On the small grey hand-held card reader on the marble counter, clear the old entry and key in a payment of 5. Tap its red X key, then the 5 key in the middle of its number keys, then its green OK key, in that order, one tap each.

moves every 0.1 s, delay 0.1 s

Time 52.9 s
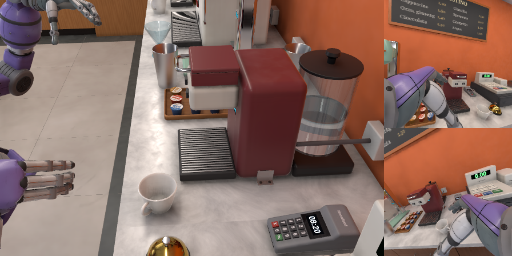C536 R436593356510560580599496491096t515488623i521606624m504606625r487607622e418637300 L421582475540564434411543487096t515512623i521394624m504394625r487393622e353633504

hold
Rt507504501i500503499m500501500
Rt537526501i501509496m500509499r500504499
Rt557557487i503525486m500522495r499513495
Rt548581466i505530479m500538483r497528485
Rt508585454i504526478m500534480r496530480
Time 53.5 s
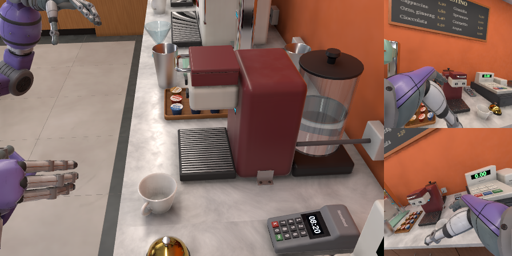C536 R436593356510560580599496491081t566528618i523623616m504624622r487617618e418637300 L421582475540564434411543487096t515512623i521394624m504394625r487393622e353633504

Rt485558465i503515485m501520484
Rt480528483i501505495m501508492r498509492
Rt489509496i499500500m500501499
Rt495494506i493477517m499479515r500489509
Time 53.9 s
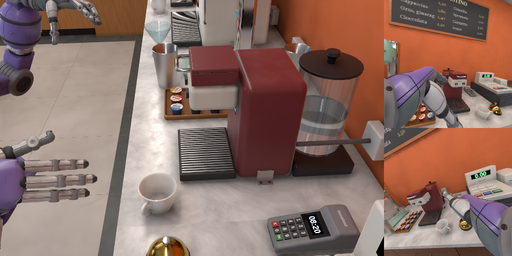C536 R436593356510560580599496491031t561600576i526639602m505652603r483643600e418637300 L421582475540564434411543487096t515512623i521394624m504394625r487393622e353633504

Rt492479512i491443526m499425519r502447521
Rt483465510i493423517m501400483r506409498
Rt472458500i498439503m503424454r507417457
Rt474465494i501469496m502470456r504456451
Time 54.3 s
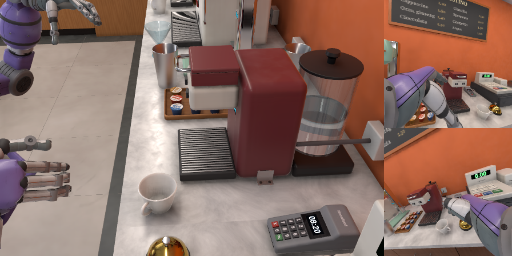C536 R436593356510560580599496491000t549581588i516581629m504573619r487583619e418637300 L421582475540564434411543487096t515512623i521394624m504394625r487393622e353633504

Rt483478496m501495481
Rt492491497m500500495
Rt496497497i500498500r500501495
R509500499499503500500t497498497i500498499m500500499e493501498
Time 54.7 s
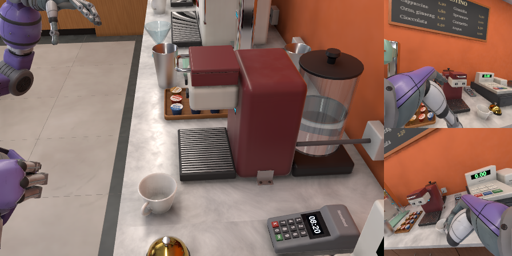C536 R436593356510560580599496491000t523546583i517550625m506544575r490540570e418637300 L421582475540564434411543487096t515512623i521394624m504394625r487393622e353633504

R523500498499507500500e482500496
R537502497498512500500e475497495
R548503497497516499500e484495495
R553505497496518499500
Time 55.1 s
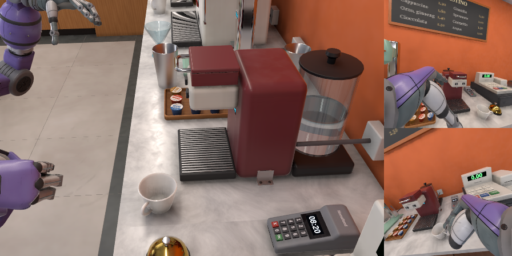C536 R448593355519562576598496479000t521544580i518546624m506544574r490541566e411635298 L421582475540564434411543487096t515512623i521394624m504394625r487393622e353632504

R555507498496518499500i500502501
R556509500496518498500
R556510501496519498500
R553512502496519498500e514483498
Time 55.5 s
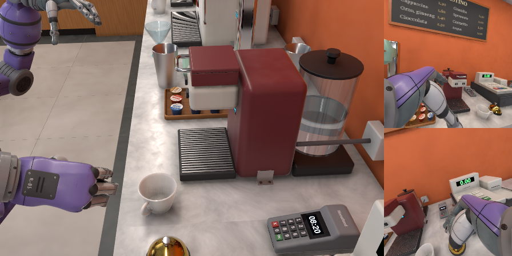C536 R471596355537565566590493456000t521544580i518547624m506544574r490541566e414630297 L421582475540564434411543487096t515512623i521394624m504394625r487393622e353633504

R554515504497519498500e519481500
R554517506497519498500e523477501
R552520507496518499500e528475504
R550522509496518499500e535476507
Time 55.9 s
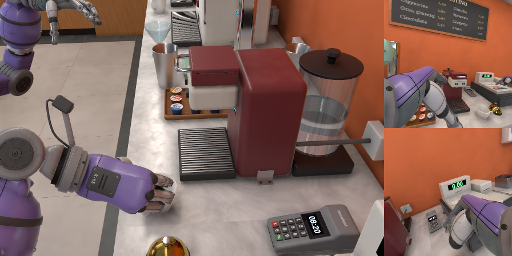C536 R494603357553568550575489435000t521544580i518548624m506544574r490541566e423621298 L421583475540564434411543487096t515512623i521394624m504394625r487393622e353633504

R549525511496518498500e539477512
R548528514496519498500e544478517
R546531515496519498500e548482524
R543534517496518499500e549489529
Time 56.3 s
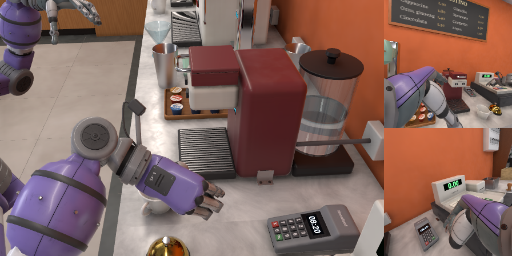C536 R512612360564569534559485421000t521544580i518548624m506544574r490541566e436614302 L421582475540564434411543487096t515512623i521394624m504394625r487393622e353632504

R540536519497518499500
R535534519497517498500
R526528516497513498500
R516519511498508499500
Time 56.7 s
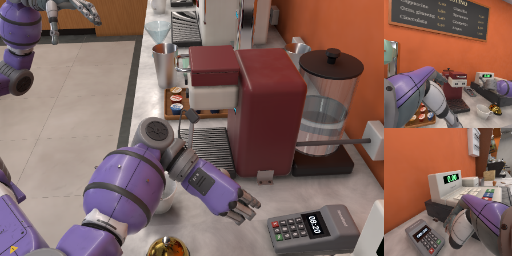C536 R530628368571569512536479409000t521544580i518548624m506544574r490541566e458610319 L421582475540564434411543487096t515512623i521394624m504394625r487393622e353633504

R507509505499504500500
R502503501
hold
hold
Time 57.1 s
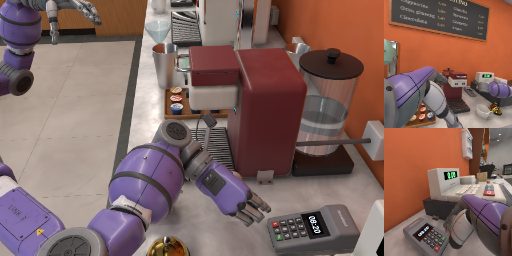C536 R533632370572569507530478407000t521544580i518548624m506544574r490541566e460610322 L421582475540564434411543487096t515512623i521394624m504394625r487393622e353633504

R501501501
R504508505
R509516509
R512523512
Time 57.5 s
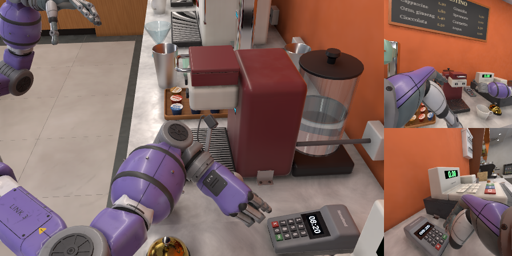C536 R535635372572569507531478407000t521544580i518548624m506544574r490541566e462610324 L421582475540564434411543487096t515512623i521394624m504394625r487393622e353633504

R513526513
R511525510
R508520506
R505517503
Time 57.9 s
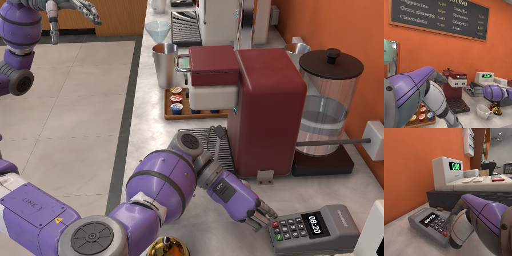C536 R539645376572569507530478407000t521544580i518548624m506544574r490541566e465612329 L421582475540564434411543487096t515512623i521394624m504394625r487393622e353633504

R503515501
R502509500
hold
R500502500
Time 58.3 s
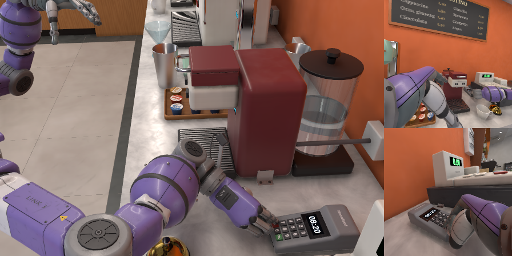C536 R540648376572569507530478407000t521544580i518547624m506544574r490541566e466612330 L421582475540564434411543487096t515512623i521394624m504394625r487393622e353633504

Ri499501500
hold
R500499500
R500492499i499502501
R506487496
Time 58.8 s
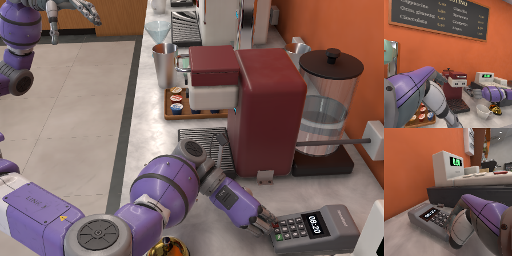C536 R540648376572569507531478407000t521544580i517546624m506544574r490541566e466612330 L421582475540564434411543487096t515512623i521394624m504394625r487393622e353633504

R519489490
R526496487
R518506492i500499500
R508510497
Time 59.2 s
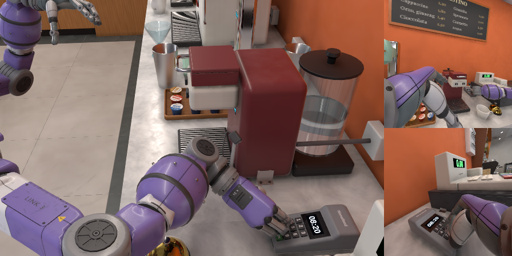C536 R548646372572569507531478407000t521544580i517549625m506544574r490541566e466612330 L421582475540564434411543487096t515512623i521394624m504394625r487393622e353633504

R502507500
hold
hold
R497495500
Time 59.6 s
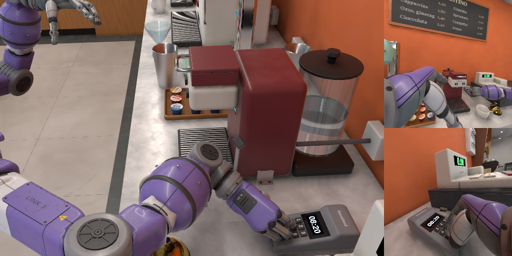C536 R548647372572569507530478407000t521544580i517547624m506544574r490541566e466612330 L421582475540564434411543487096t515512623i521394624m504394625r487393622e353633504

R493490498
R482494491
R474504485
R482511489
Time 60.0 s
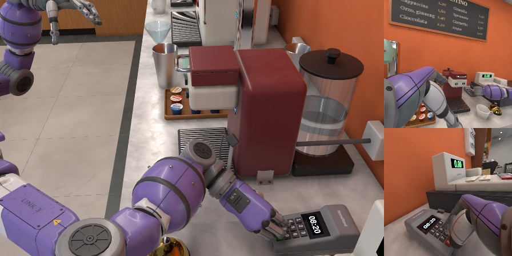C536 R542645369572569507531478407000t521544580i517547624m506544574r490541566e462611325 L421582475540563434411543487096t515512623i521394624m504394625r487393622e353633504

R495513496
R502510501
R501504501
hold
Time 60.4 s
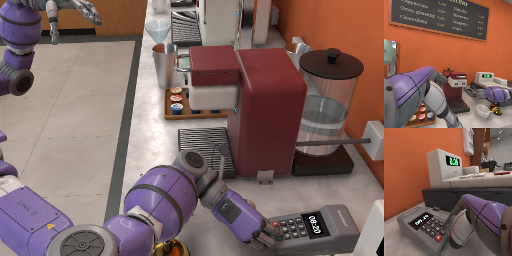C536 R541648368572569507530477407000t521544580i517547624m506544574r490541566e462611324 L421582475540563434411543487096t515512623i521394624m504394625r487393622e353633504

Ri500501500
R500500500i500502501
R497490500
R494477500i499503501
R489465501i499502500
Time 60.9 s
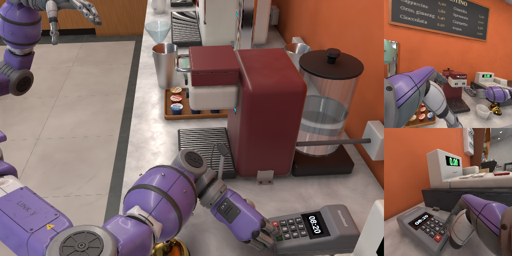C536 R540647368572569507531478407000t521544580i518547624m506544574r490541566e461611324 L421582475540564434411543487096t515512623i521394624m504394625r487393622e353633504

R484459501i500501500
R479457502i500499500
R477461503i500502501
R477467503i500502501
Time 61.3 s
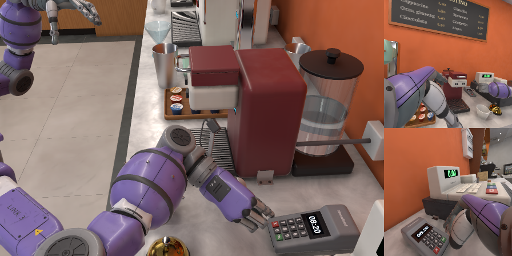C536 R534631368572569507531478408000t521544580i518546624m506544574r490541566e459609321 L421582475540564434411543487096t515512623i521394624m504394625r487393622e353633504

R479473503
R487485501
hold
R500500500
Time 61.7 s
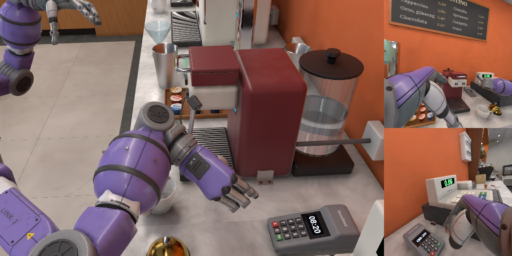C536 R525620369572569507531478408000t521544580i518548625m506544574r490541566e458608320 L421582475540563434411543487096t515512623i521394624m504394625r487393622e353633504

hold
hold
Rt500500508i499508502m500500504r500499501
Rt498493528i499525505m499503521r499498513
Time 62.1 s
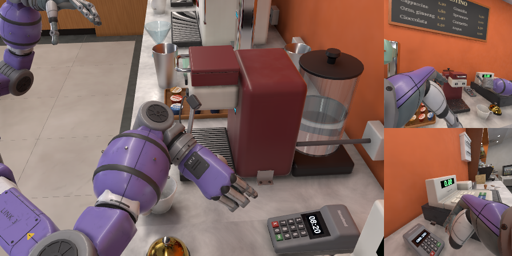C536 R525620369572569507531478407000t521544582i517550625m506544575r490540567e459608320 L421582475540564434411543487096t515512623i521394624m504394625r487393622e353633504

Rt496470541i501543502m498525542r498508537
Rt495451533i503541499m498548543r497545552
Rt497453514i504532495m499556525r498561539
Rt499473500r500549514
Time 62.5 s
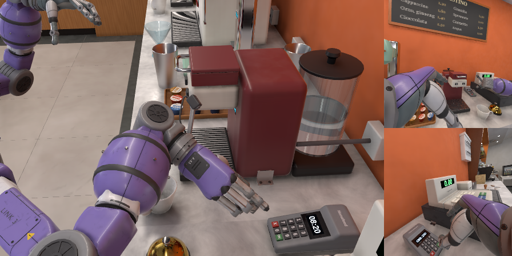C536 R525620369572569507531478407065t516506626i519592628m504579623r487566618e459608320 L421582475540564434411543487096t515512623i521394624m504394625r487393622e353633504

Rt499489497m500517500r501524500
Rr500512498
Rm500502500
Rt500499500
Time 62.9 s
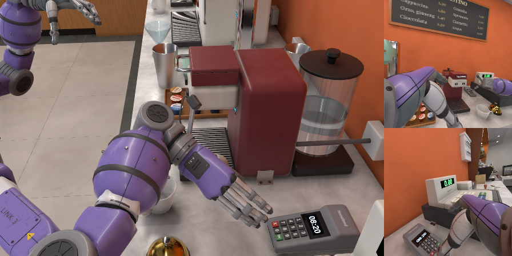C536 R525620369572569507531478407096t515488623i521603625m504606625r488606622e459608320 L421582475540564434411543487096t515512623i521394624m504394625r487393622e353633504

hold
hold
hold
hold
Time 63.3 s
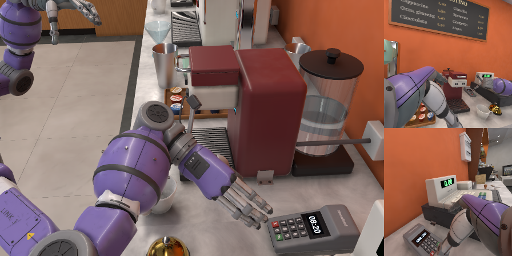C536 R525620369572569507531478407096t515487623i521603625m504606625r488607622e459608320 L421582475540564434411543487096t515512623i521394624m504394625r487393622e353633504

hold
hold
hold
hold
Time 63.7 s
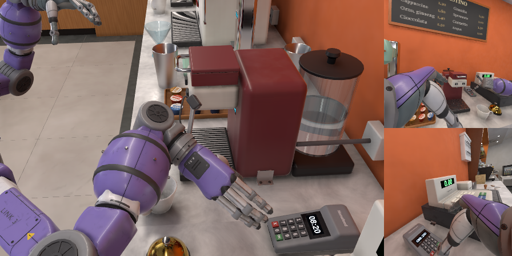C536 R525620369572569507531478407096t515487623i521603625m504606625r488607622e459608320 L421582475540564434411543487096t515512623i521394624m504394625r487393622e353633504

hold
hold
hold
hold
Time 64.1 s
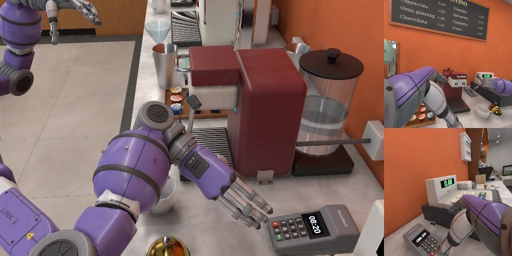C536 R525620369572569507531478407096t515487623i521603625m504606625r488607622e459608320 L421582475540564434411543487096t515512623i521394624m504394625r487393622e353633504

done
